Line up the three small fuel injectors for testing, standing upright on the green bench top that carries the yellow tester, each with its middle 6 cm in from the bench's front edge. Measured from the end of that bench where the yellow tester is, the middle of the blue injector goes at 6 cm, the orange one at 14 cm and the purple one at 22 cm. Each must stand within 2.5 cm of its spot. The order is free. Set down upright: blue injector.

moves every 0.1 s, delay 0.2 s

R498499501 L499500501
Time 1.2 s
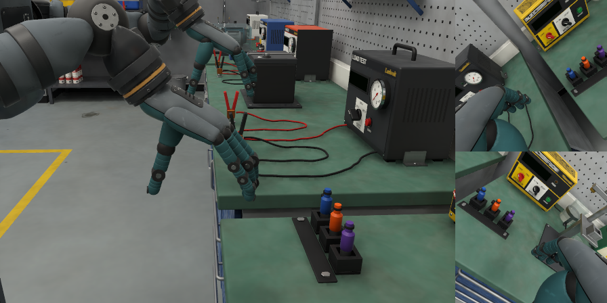C521 R491556369500600500600500506096t515488623i521606624m504606625r487607622l472604602e415529330 L496543450500600500400500494096t515512623i521394624m504394625r487393622l472396602e454520509

hold
Ri501500500r500489501l500498501
Ri502500500m501500500r500458494l502476507 L498499501
Rm502500500r502436467l506446496
Rr503448447l507438468
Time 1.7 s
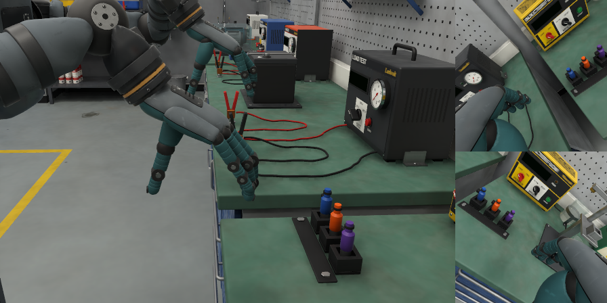C521 R491556369500600500600500506096t515488623i521606624m504606625r487605622l472604603e415529330 L497543450500600500400500494096t515512623i521394624m504394625r487393622l472396602e454520509

Ri501500500r502475456l504462454
Rr501496479l502488462
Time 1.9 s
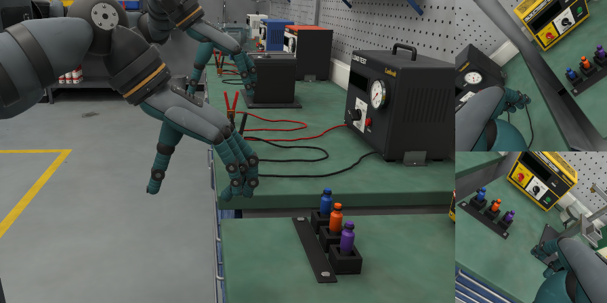C521 R491556369500600500600500506096t515488623i523605624m505606625r488564614l474578609e415529330 L496543450500600500400500494096t515512623i521394624m504394625r487393622l472396602e454520509

Rl500500484
Ri500498501r500501495l501500494
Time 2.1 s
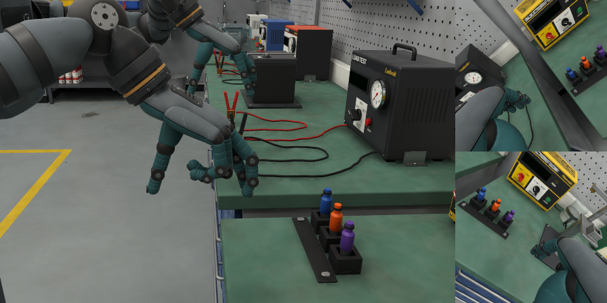C521 R491556369500600500600500506096t515488623i523606624m506606625r490539575l478538577e415529330 L496543450500600500400500494096t515512623i521394624m504394625r487393622l472396602e454520509

R503501502t500506501i500491501m500494500 L498500505
R510502506500500499500t500511501i500486501m500488500 L497500512e496493511
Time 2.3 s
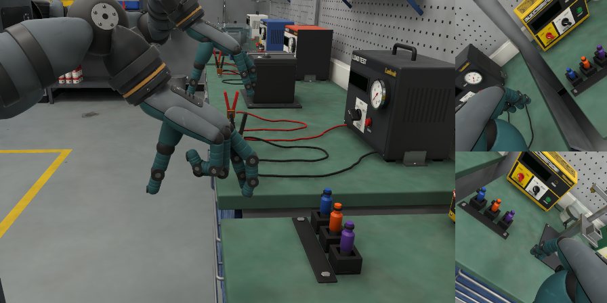C521 R491556369500600500600500506096t515488623i524605624m506606625r490539571l479539562e415529330 L496543450500600500400500494096t515512623i521394624m504394625r487393622l472396602e454520509

R519504510t500511501i500488500m500488500 L495500519e492492520
R528506514500500499500t500513500i500490499m500488500 L493499526e489498523
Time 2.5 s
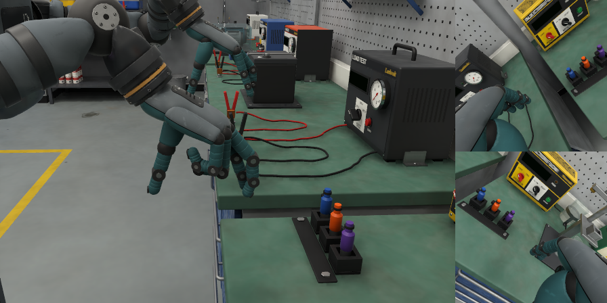C521 R491556369500600500600500506096t515488623i524604625m506606625r490540568l479539560e416529330 L496543450500600500400500494096t515512623i521394624m504394625r487393622l472396602e453520510

R533507517500500498500t500513500i500489500m500488500 L494500524e489502521
R535508518t500513500i500488500m500488500 L495500518
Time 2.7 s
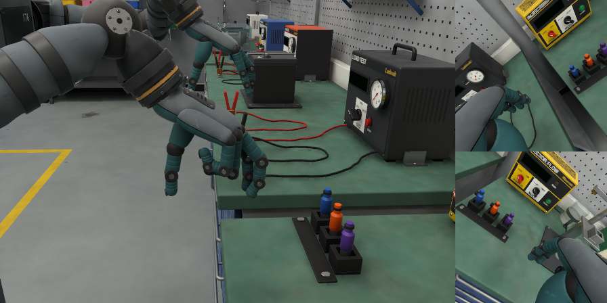C521 R495556370500600500600500506085t515496624i524594626m506598625r490540567l479539559e420533333 L496543453500600500400500494096t515512623i521394624m504394625r487393622l472396602e452518514

R535508516500500498500t500513500i500487500m501488500 L496500510
R535508516500500497500t500511500i500490500m501488500 L497500504
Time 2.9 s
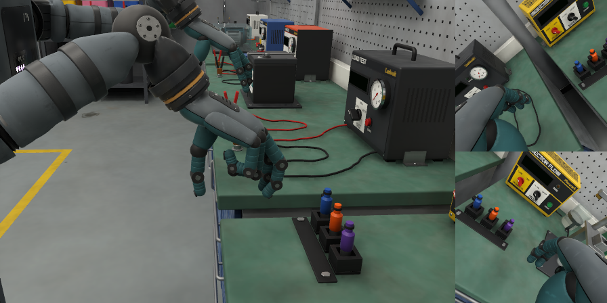C521 R504558375501600501600499506068t515505624i523586625m506589625r490540566l479539559e427537338 L494543460500600500400500494096t515512623i521394624m504394625r487393622l472396602e449518519

R535508516t500509500i500495500m500495500
R535508517500500497500t500502500i500497500m500495500
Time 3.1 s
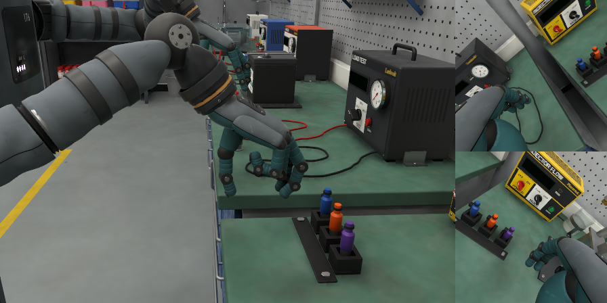C521 R512560378502600501600498507052t515513624i524578625m506581625r490540566l479539559e434539344 L494543462500600500400500494096t515512623i521394624m504394625r487393622l472396602e448518521

R535508517t500502500i500499500m500497500e524496525
R535508517500500497500t500503499i500497499m500497499e524491524
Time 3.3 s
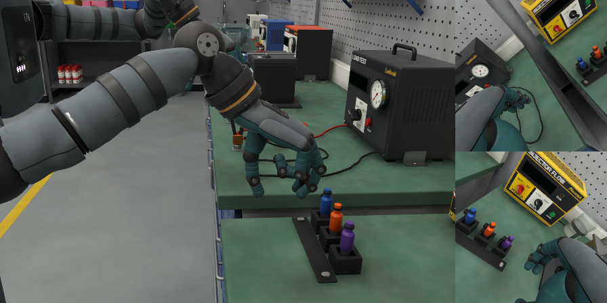C521 R520562382503600501600497507040t515519624i523573625m507575625r490540566l479539559e440540349 L494543463500600500400500494096t515512623i521394624m504394625r487393622l472396602e448518521

R534509516t501513498i499493499m500493498r500500497l500501498e523489525
R534511516500500497500t500503500i500499500m500498500r500500499l500500501e521487526
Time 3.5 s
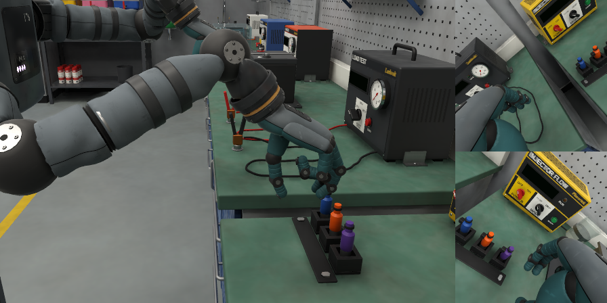C521 R528564385504600501600496507038t515520624i523572625m506573625r490540566l479539559e445539354 L494543463500600500400500494096t515512623i521394624m504394625r487393622l472396602e448518521

R531515514500501497500t501509499i500497500m500495500r500501498l500500499e518489527
R526521512500501497500t499494501i501504501m500503501r500500501l500500501e516494529
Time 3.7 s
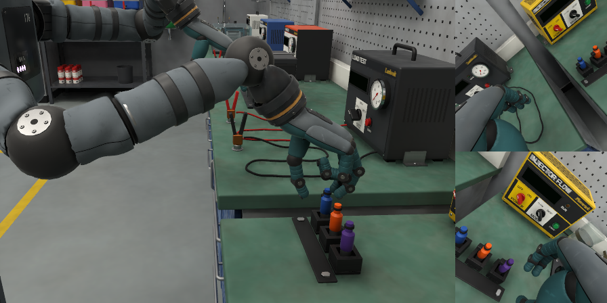C521 R536567389505600501600495507032t515524624i523570625m506571624r490540566l479539559e450537359 L494543463500600500400500494096t515512623i521394624m504394625r487393622l472396602e448518521

R517522508e511497523
R508518503e506499514
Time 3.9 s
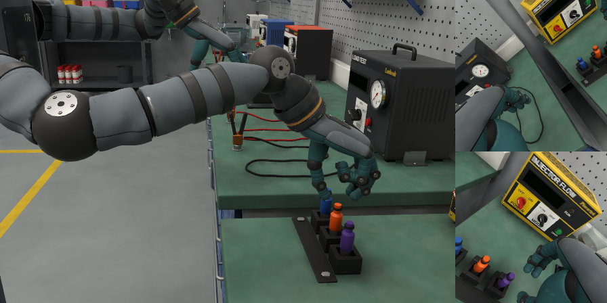C521 R544570392507600500600493507027t516527624i523569625m506569625r490540565l479539559e454534365 L494543463500600500400500494096t515512623i521394624m504394625r487393622l472396602e448518521

R502511500
hold
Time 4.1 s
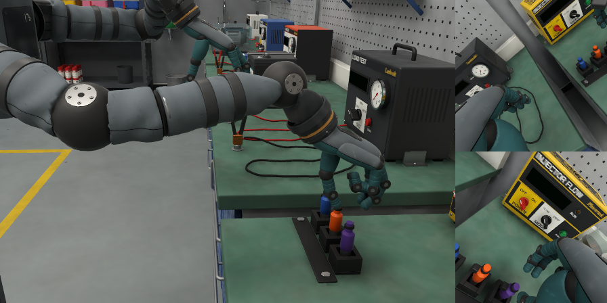C521 R548574394507600500599493507028t515527624i524569625m506569625r490540565l479539559e457533370 L494543463500600500400500494096t515512623i521394624m504394625r487393622l472396602e448518521

hold
hold
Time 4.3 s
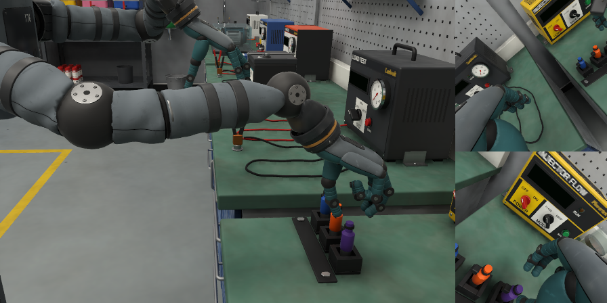C521 R550578394508600500599492507034t515522624i524571626m506572625r490540566l479539559e457533371 L494543463500600500400500494096t515512623i521394624m504394625r487393622l472396602e448518521

hold
hold
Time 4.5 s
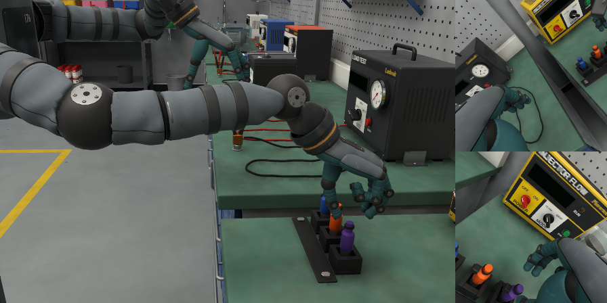C521 R549578394509600501599491506034t515522624i524571626m506572625r490540566l479539559e457534371 L494543463500600500400500494096t515512623i521394624m504394625r487393622l472396602e448518521

R496499501
L498499501
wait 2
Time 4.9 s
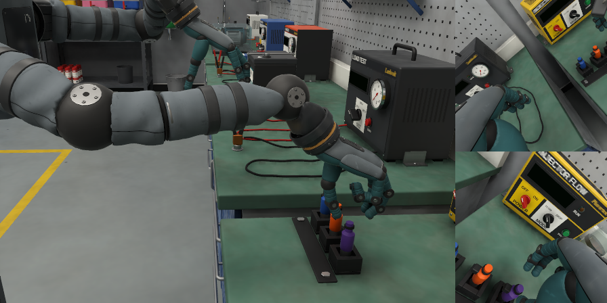C521 R549578394509600501599491506034t515522624i524571626m506572625r490540566l479539559e457534371 L494543463500600500400500494096t515512623i521394624m504394625r487393622l472396602e448518521

hold
R497506501
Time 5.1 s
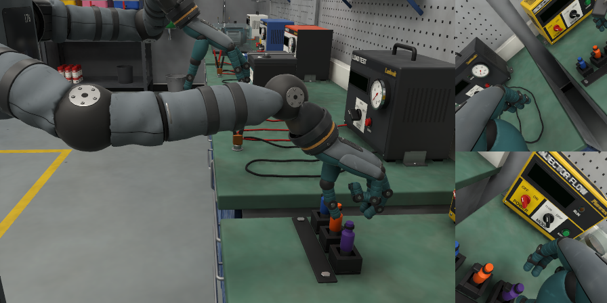C521 R549578394509600500599491506034t515522624i524571626m506572625r490540566l479539559e456534370 L494543463500600500400500494096t515512623i521394624m504394625r487393622l472396602e448518521

R497514500
R498522500
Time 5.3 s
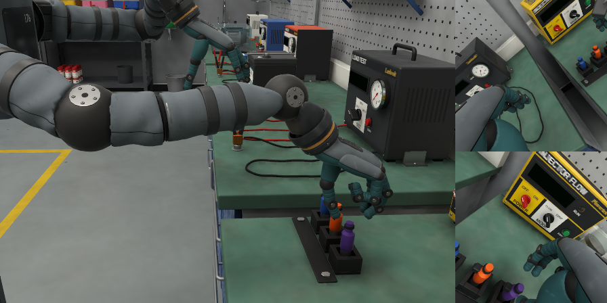C521 R549578394509600501599491506034t515522624i524571626m506572625r490540566l479539559e456534370 L494543463500600500400500494096t515512623i521394624m504394625r487393622l472396602e448518521

R498526500t500503500i500496500m500498500
R497522500t500505500i500494500m500495500
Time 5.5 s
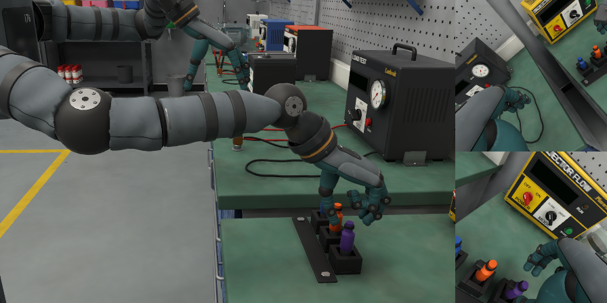C521 R549582394509600501599491506035t515522624i524571626m506572625r490540566l479539559e456535371 L494543463500600500400500494096t515512623i521394624m504394625r487393622l472396602e448518521

R497515500t500505500i500494500
R497507500t500504500i500494500m500495500
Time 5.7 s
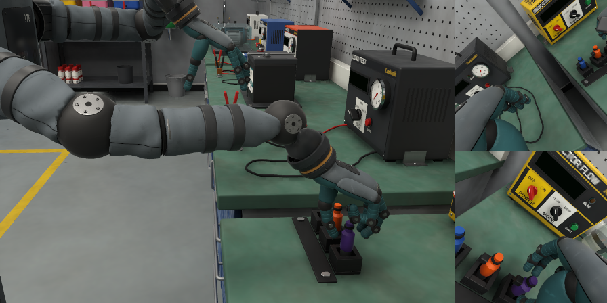C521 R549587394508600501599492506034t515522624i524571626m506571625r490540566l479539559e456537372 L494543463500600500400500494096t515512623i521394624m504394625r487393622l472396602e448518521

Rt500504500i500494500m500495500
Rt500504500i500494500m500495500
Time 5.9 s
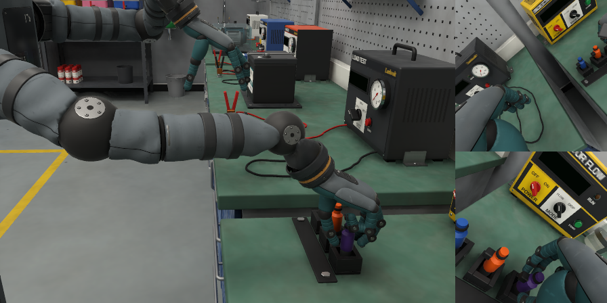C521 R549591394508600501599492507025t515527624i524566626m506567625r490540566l479539559e456538373 L494543463500600500400500494096t515512623i521394624m504394625r487393622l472396602e448518521

Rt500504500i500494500m500495500
Rt500504500i500494500m500495500
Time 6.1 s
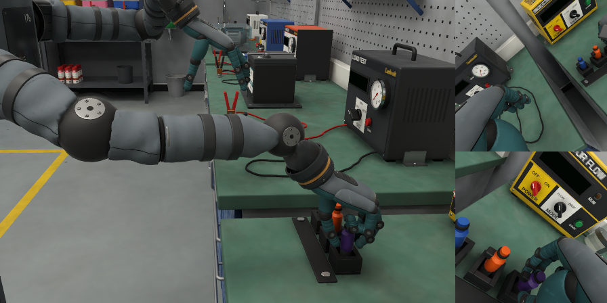C521 R549591394509600501599491507021t515528624i524563626m506565625r490540566l479539559e456538373 L494543463500600500400500494096t515512623i521394624m504394625r487393622l472396602e448518521

Rt500504500i500493499m500495500
Rt500499500i499499499m500497500
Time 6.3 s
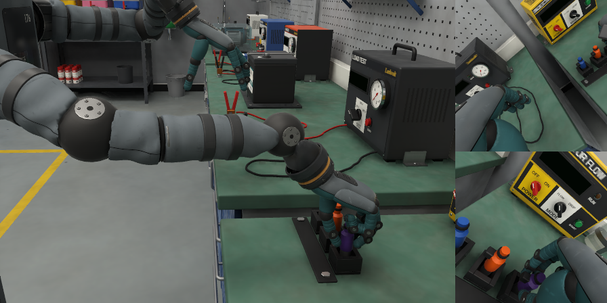C521 R549591394509600501599491506015t515531624i524559626m506561625r490540566l479539559e456538373 L494543463500600500400500494096t515512623i521394624m504394625r487393622l472396602e448518521

Rt501506499i499496499m500498499
Rt501512496i498495498m500497498r500501498l500500498
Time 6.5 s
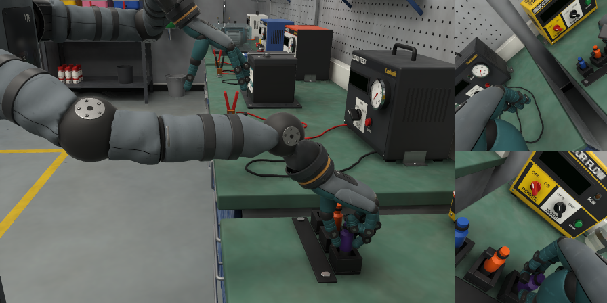C521 R549591394509600501599491506013t515530625i525557626m507559626r490540566l479539559e456538373 L494543463500600500400500494096t515512623i521394624m504394625r487393622l472396602e448518521

Rt502517495i498492497m499495497r500500497l501500497
R498498501
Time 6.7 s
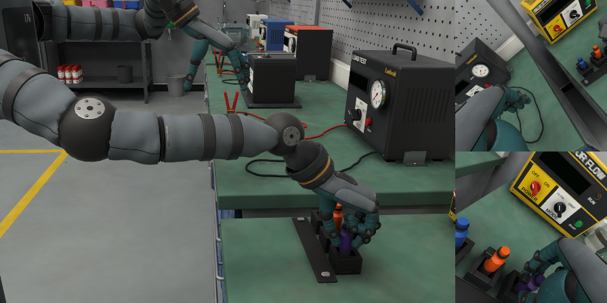C521 R549591394509600501599491506013t515530625i524557626m507559626r490540566l479539559e456538373 L494543463500600500400500494096t515512623i521394624m504394625r487393622l472396602e448518521

R498490501i498491497m499493497r500500497l501501498
R498480501r500500497l501500498
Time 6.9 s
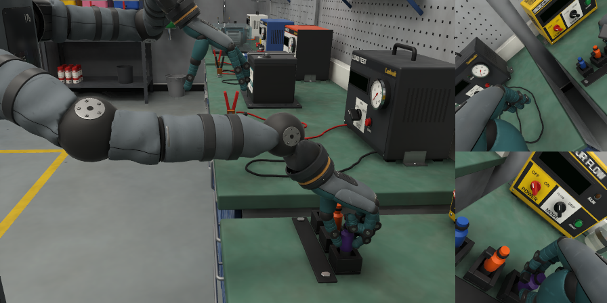C521 R549591394509600500599491506011t515532624i524557626m506559625r490540564l479539557e456538373 L494543463500600500400500494096t515512623i521394624m504394625r487393622l472396602e448518521

R497467500l500500498
R492461498r500500497l500500498
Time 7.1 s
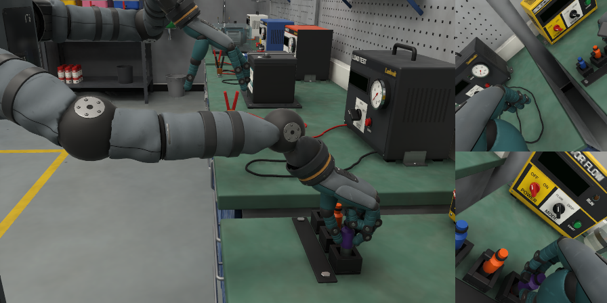C521 R549590394508600501599492506011t515532624i524557626m506559625r490540563l479540556e456538373 L494543463500600500400500494096t515512623i521394624m504394625r487393622l472396602e448518521

R478474491
R463493484r500501497l500501498
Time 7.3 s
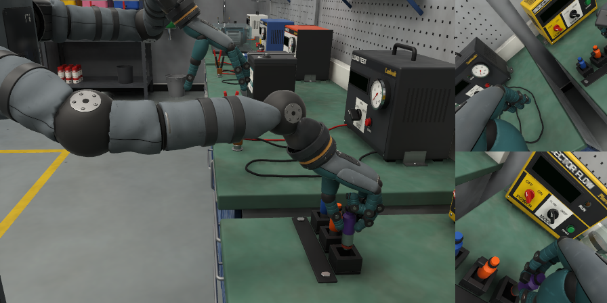C521 R549583394509600500599491506010t515532624i524557626m506558625r490540561l479540555e456536371 L494543463500600500400500494096t515512623i521394624m504394625r487393622l472396602e448518521

R454506479
R451510478e465511462
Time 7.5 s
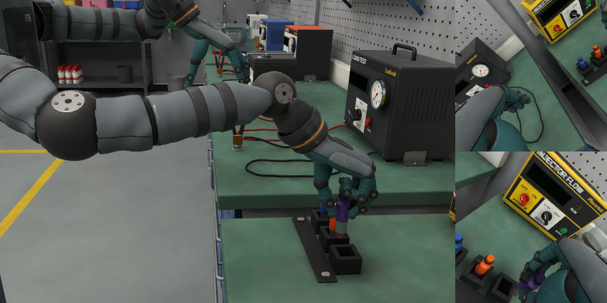C521 R543577392509600500599491506010t515532624i524556626m506558625r490540559l479540554e454535364 L494543463500600500400500494096t515512623i521394624m504394625r487393622l472396602e448518521

R453513480r500501499l500501498
R458514482
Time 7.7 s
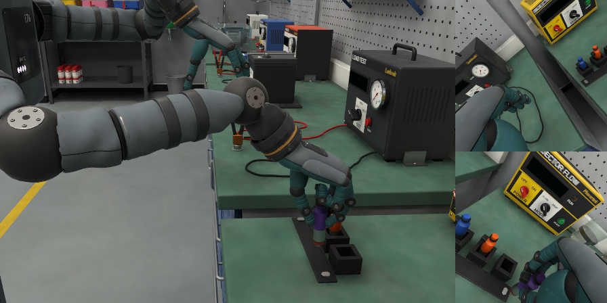C521 R533578387509600500599491506010t515532624i524556626m506558625r490541558l479541552e446537354 L494543463500600500400500494096t515512623i521394624m504394625r487393622l472396602e448518521

R467512487
R478510492t501515495r499501499
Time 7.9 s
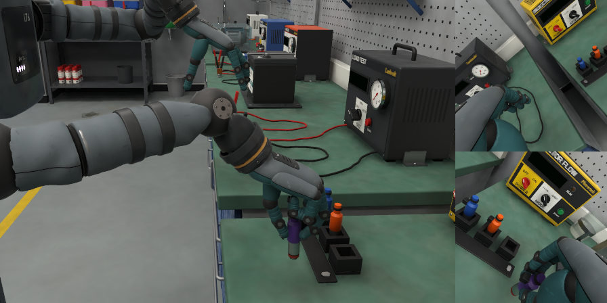C521 R523581382509600500599491506010t515532624i524556626m506558625r490541557l478541551e438538346 L493543463500600500400500494096t515512623i521394624m504394625r487393622l472396602e448518521

R488506496
hold
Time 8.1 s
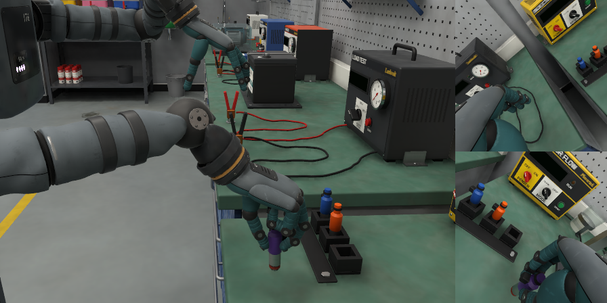C521 R516583380509600500599491506010t515532624i524556626m506558625r490542557l478542551e432538341 L493543463500600500400500494096t515512623i521394624m504394625r487393622l472396602e448518521

hold
hold
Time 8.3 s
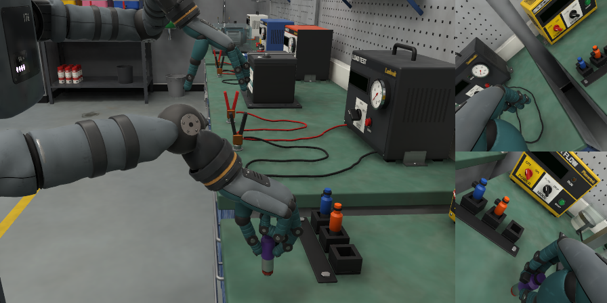C521 R515584379509600501599491506010t514532624i524557626m506559625r490542556l478542551e429538340 L494543463500600500400500494096t515512623i521394624m504394625r487393622l472396602e448518521

hold
R499505501
R499511501
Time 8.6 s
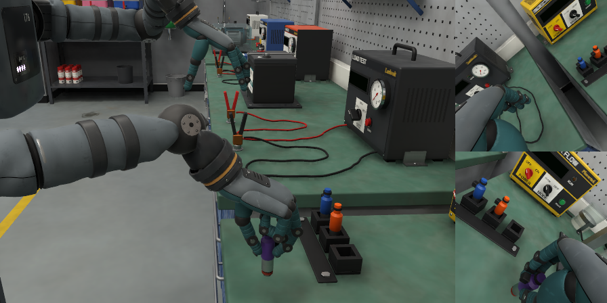C521 R515585379509600501599491506010t514532624i524557626m506559625r490542556l478542551e429537340 L494543463500600500400500494096t515512623i521394624m504394625r487393622l472396602e448518521

R498515501
R498515501
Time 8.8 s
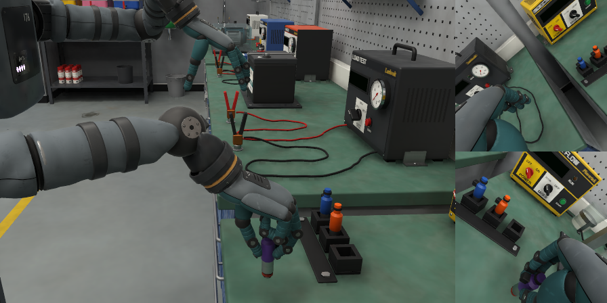C521 R515585379509600501599491506010t514532624i524557626m506559625r490542556l478542551e429538340 L494543463500600500400500494096t515512623i521394624m504394625r487393622l472396602e448518521

R499512501
R499508501t501511497i499493498m500496498r500501500
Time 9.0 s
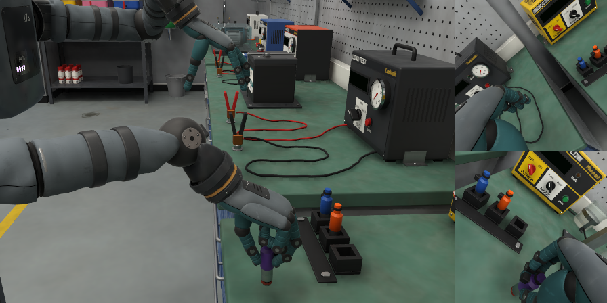C521 R515590379509600501599491506010t514532624i524557626m506559625r490542556l478542551e429539340 L494543463500600500400500494096t515512623i521394624m504394625r487393622l472396602e448518521

Rt500504499i500498499m500499499
Rt500499500i500501500m500501500r500499500
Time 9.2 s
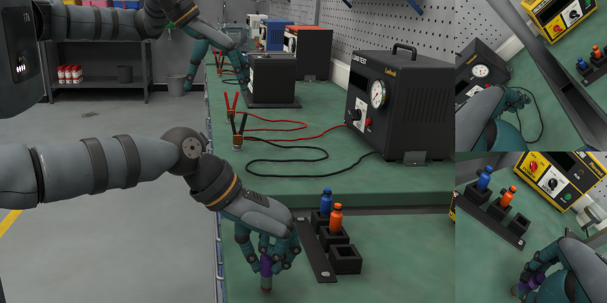C521 R515592379508600501599491506010t514532624i524557626m506559625r490542556l478542551e429540341 L494543463500600500400500494096t515512623i521394624m504394625r487393622l472396602e448518521

Rm500501500r500499500
R499500500t500498500i499502500m500501500
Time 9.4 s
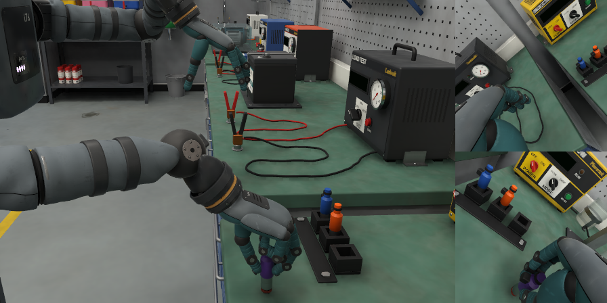C521 R515593379509600501599491506011t514532624i524557626m506560625r490543556l478542551e429540341 L494543463500600500400500494096t515512623i521394624m504394625r487393622l472396602e448518521

Rt500498500i499502500m500502500
Rt501494500i500507500m500506500r500500501l500499501
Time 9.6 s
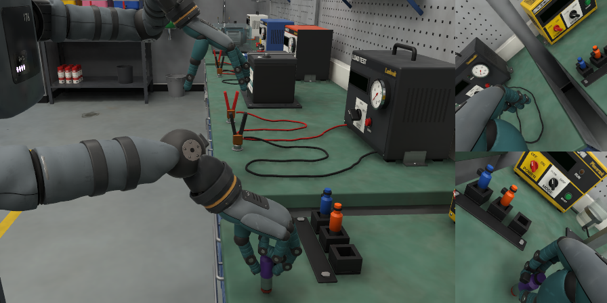C521 R515593379509600501599491506014t514531624i524558626m506560625r490542556l478542551e429540341 L494543463500600500400500494096t515512623i521394624m504394625r487393622l472396602e448518521

Rt501490500i500516499m500512500r500498503
Rt501493500i500512499m500510500r500499506l500499504
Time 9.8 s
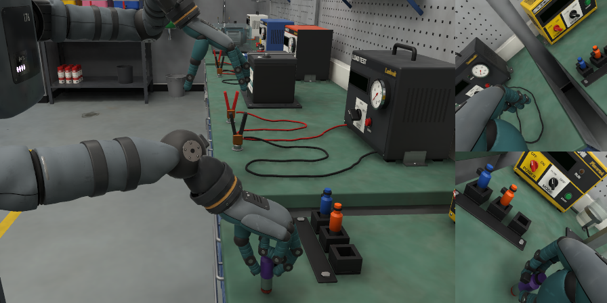C521 R515593379509600501599491506016t514529624i523560626m506562625r490542556l478542551e429540341 L494543463500600500400500494096t515512623i521394624m504394625r487393622l472396602e448518521

Rm501506500l501499504
Ri500501500r500500503l501499506
